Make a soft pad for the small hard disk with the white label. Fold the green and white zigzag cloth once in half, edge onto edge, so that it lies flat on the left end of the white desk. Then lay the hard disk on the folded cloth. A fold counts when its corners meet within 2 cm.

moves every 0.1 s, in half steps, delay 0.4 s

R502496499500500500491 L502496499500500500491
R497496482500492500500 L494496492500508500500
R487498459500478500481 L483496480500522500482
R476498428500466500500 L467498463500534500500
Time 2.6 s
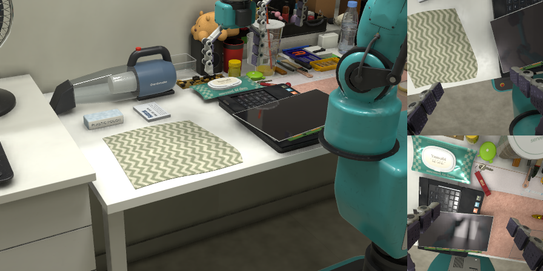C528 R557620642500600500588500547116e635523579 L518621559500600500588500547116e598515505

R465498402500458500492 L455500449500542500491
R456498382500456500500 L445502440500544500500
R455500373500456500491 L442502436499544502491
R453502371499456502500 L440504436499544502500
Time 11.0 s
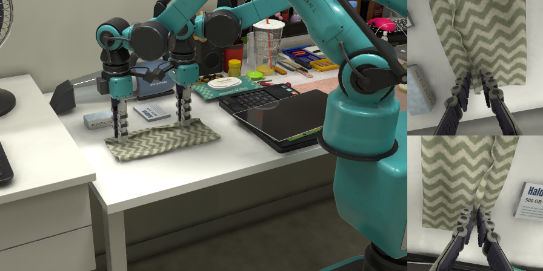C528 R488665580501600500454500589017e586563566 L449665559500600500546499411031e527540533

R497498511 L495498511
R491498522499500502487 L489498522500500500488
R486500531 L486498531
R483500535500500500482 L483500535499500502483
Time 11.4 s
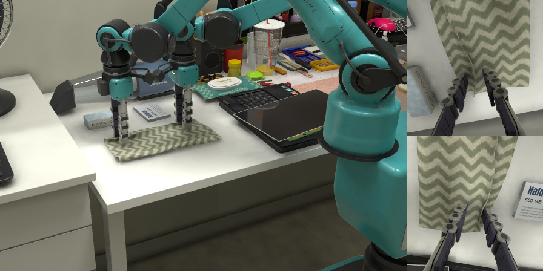C528 R488665581500600500454500589030e586564567 L449666559500600500546500411030e526541534

R486500531 L486498531
R488494526 L488494526
R493476517 L492476519
R497454511499500502518 L497454511500500500517
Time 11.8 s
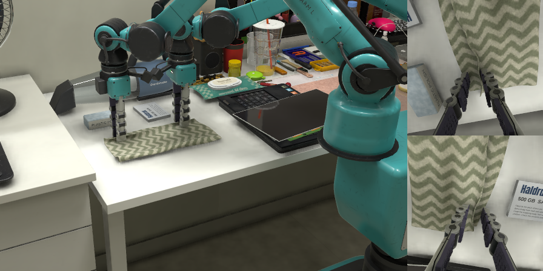C528 R486666585500600500454500589015e585566568 L447666563500600500546500411014e525542535

R501434504 L501434504
R501428502 L502428501
R502446501 L502446499
L502468499
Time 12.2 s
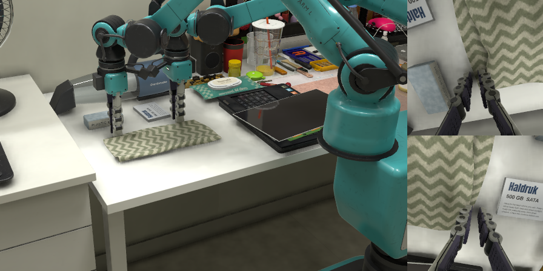C528 R484664589501600500454500589012e584570570 L445665567500600499546500411013e524544537

R502488499
hold
hold
hold
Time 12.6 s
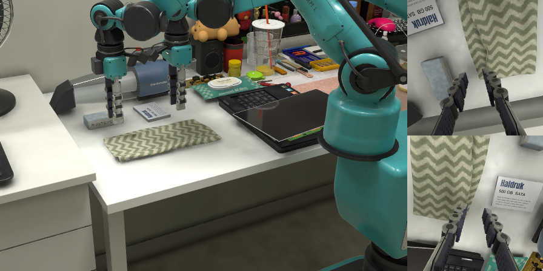C528 R484655589500600500454500589030e586566570 L445655568500600499546499411030e528539536

hold
hold
R513466504500500500509 L505488506500484500507
R529438507500500500518 L509476513500468500514
R558420515 L516466524500456500500
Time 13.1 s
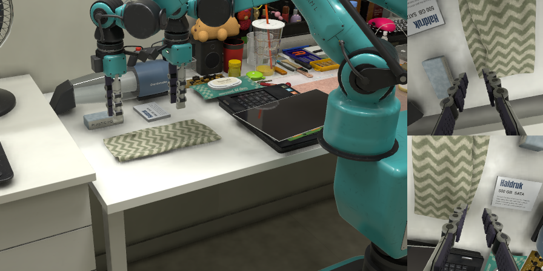C528 R484654589500600500454500589030e586565570 L445654568500600499546500411030e529539536

R582422521500500500528 L522460532500452500513
R601432526 L526460539502452501500
R611444527500500500509 L528464544502450501507
R619456530 L530470547500450500500
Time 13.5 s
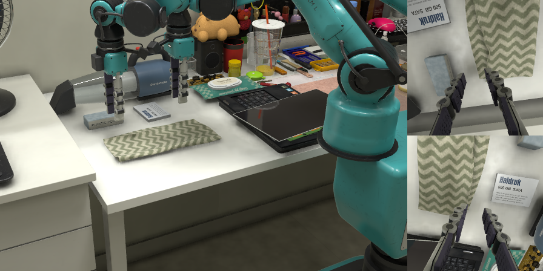C528 R486649590500600500454500589035e588562570 L445653569500600499555499416045e530538536

R622464531501500498509 L531476551500450500506
R624470531501500498500 L531482551500452500500
R624474533 L532488552500452500507
R624480531501500498503 L532492552500452500500
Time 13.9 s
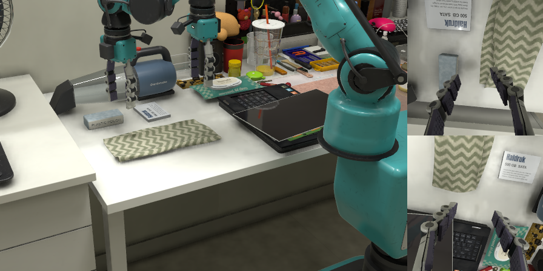C528 R502638594499600500454500589068e600545570 L449647575500600500576500435058e533535537

R624484531 L532498552502450501506
R617488529 L531504551502450501500
R606490528 L531510551502450501507
R587494522 L531516549500452500500
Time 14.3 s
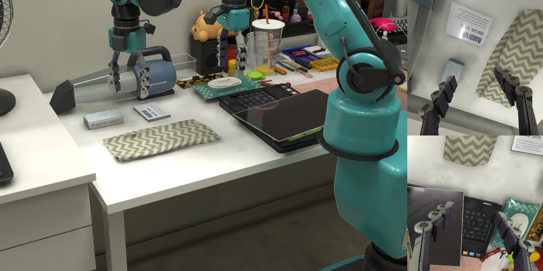C528 R522634600499600500454500589080e614532570 L454645584500600499591500459072e536534540

R568496516 L529522549500452500500
R543496511 L527530544500452500500
L524536539500450500500
L522542532500450500500
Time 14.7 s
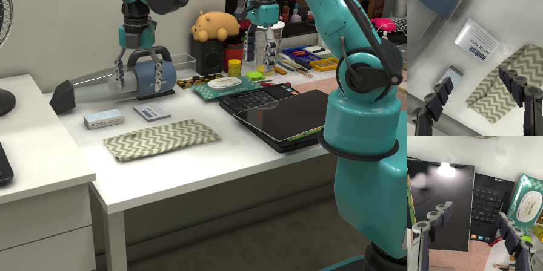C528 R541632604500600500454500589080e627524570 L459646592500600500599500486086e538535543

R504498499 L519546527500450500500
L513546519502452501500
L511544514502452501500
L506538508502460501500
